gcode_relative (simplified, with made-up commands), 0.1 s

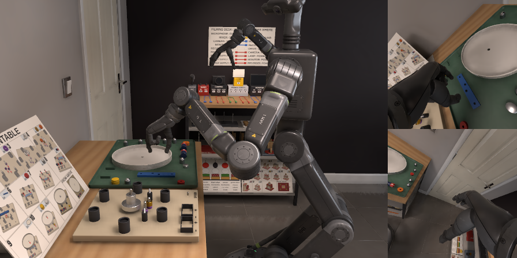R 305 -330 353, 0 0 -100, 100 0 0, 96, tips 15 -12 123, 21 106 124, 4 106 125, -13 107 122, -28 104 102. L 435 293 110, 0 1 -100, -99 -16 0, 29, tips 15 -17 124, 15 -77 125, 7 -44 74, -10 -40 66, -22 -39 60. Base. Camera 40 1368 524, 23 -93 -28, -97 -24 1

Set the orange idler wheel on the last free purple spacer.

T2 G91 G1 X4.4 Y-19.3 Z-0.4 A-0.1 B-0.1 C-3.1 S28.6
